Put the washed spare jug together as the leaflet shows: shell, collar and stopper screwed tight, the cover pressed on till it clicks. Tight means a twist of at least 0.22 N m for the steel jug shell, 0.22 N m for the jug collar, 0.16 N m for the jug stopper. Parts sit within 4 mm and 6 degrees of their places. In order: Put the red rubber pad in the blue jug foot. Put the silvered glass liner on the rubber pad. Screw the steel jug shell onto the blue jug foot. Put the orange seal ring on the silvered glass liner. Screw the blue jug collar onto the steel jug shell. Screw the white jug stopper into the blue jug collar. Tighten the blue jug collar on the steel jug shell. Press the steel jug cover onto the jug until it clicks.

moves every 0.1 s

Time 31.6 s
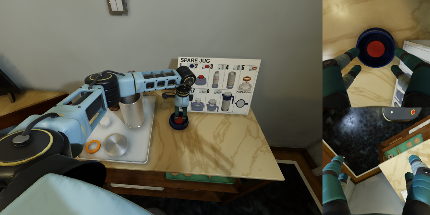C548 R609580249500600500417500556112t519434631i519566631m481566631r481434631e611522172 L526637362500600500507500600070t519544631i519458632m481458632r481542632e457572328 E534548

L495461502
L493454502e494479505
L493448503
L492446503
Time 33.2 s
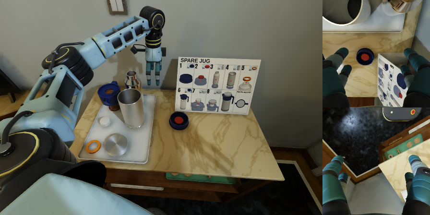C548 R609580250500600500417500556112t519434631i519566631m481566631r481434631e611523172 L493594382501600499507501600098t519557631i519443631m481443631r481557631e439554329 E534548

L453501526
L452501527
L453501527
L454501527
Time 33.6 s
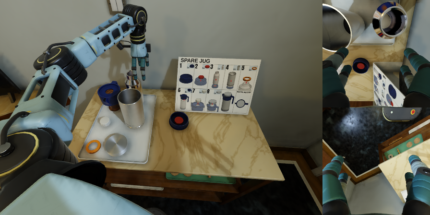C548 R609580250500600500417500556112t519434631i519566631m481566631r481434631e611523172 L477594391501600499507501600098t519557631i519443631m481443631r481557631e435554328 E534548

L459503524
L466506520
L478510513
L489513507
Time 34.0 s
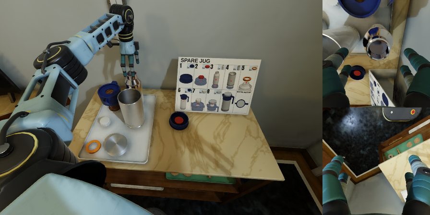C548 R609580250500600500417500556112t519434631i519566631m481566631r481434631e611523172 L465596398501600499507501600098t519557631i519443631m481443631r481557631e436553328 E534548

L496510502
hold
hold
hold
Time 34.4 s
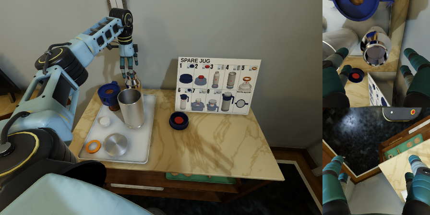C548 R609580250500600500417500556112t519434631i519566631m481566631r481434631e611523172 L464599399500600500507500600098t519557631i519443631m481443631r481557631e436554328 E534548

hold
hold
L500499498
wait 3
L501503498
L501507498
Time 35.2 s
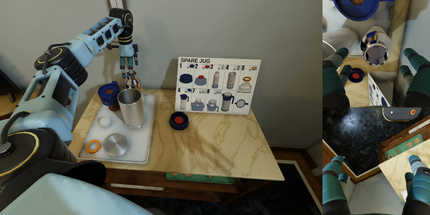C548 R609580250500600500417500556112t519434631i519566631m481566631r481434631e611522172 L464599399500600500507500600098t519557631i519443631m481443631r481557631e436554328 E534548

L501512498
L501517499
L501522499
L501526498
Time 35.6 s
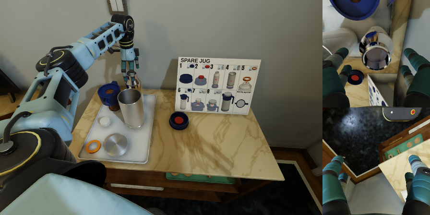C548 R609580250500600500417500556112t519434631i519566631m481566631r481434631e611523172 L464604399500600500507500600098t519557631i519443631m481443631r481557631e436556328 E534548

L500529498
L499529499
L499526499
L500523498
